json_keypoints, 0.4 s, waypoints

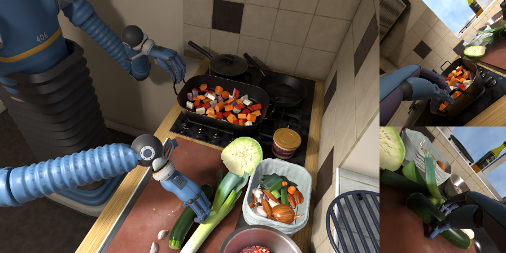R 899 -360 34, 19 -4 -98, 96 -22 19, 42, tips 15 16 145, 23 73 142, 6 74 142, -10 75 137. L 655 86 133, 48 0 -88, -88 0 -48, 4, tips 15 -32 144, 24 -50 143, 6 -51 143, -10 -52 137. Camera 1032 -734 792, -25 65 -72, 93 37 1
{"right": {"points": [876.3, -354.9, 151.9, 869.1, -352.9, 28.1, 928.8, -366.8, 40.2], "thumb": [14.5, 15.9, 144.8], "index": [22.8, 72.8, 142.4], "middle": [5.7, 73.9, 142.2], "ring": [-10.4, 75.4, 137.2]}, "left": {"points": [597.3, 86.2, 238.2, 644.4, 86.2, 127.2, 665.0, 86.2, 138.4], "thumb": [15.0, -32.0, 144.3], "index": [23.7, -50.2, 142.8], "middle": [6.4, -50.8, 142.6], "ring": [-10.0, -51.8, 137.5]}}

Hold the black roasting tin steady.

{"right": {"points": [875.5, -353.1, 173.9, 876.2, -353.0, 51.7, 920.2, -363.2, 60.6], "thumb": [15.7, 34.7, 145.8], "index": [21.7, 60.9, 139.4], "middle": [5.7, 67.3, 140.3], "ring": [-10.4, 73.4, 136.7]}, "left": {"points": [597.2, 86.6, 237.8, 645.8, 86.5, 127.7, 663.4, 86.5, 137.2], "thumb": [18.0, -52.0, 142.3], "index": [20.1, -37.7, 137.4], "middle": [5.9, -43.4, 139.1], "ring": [-10.0, -49.8, 136.5]}}
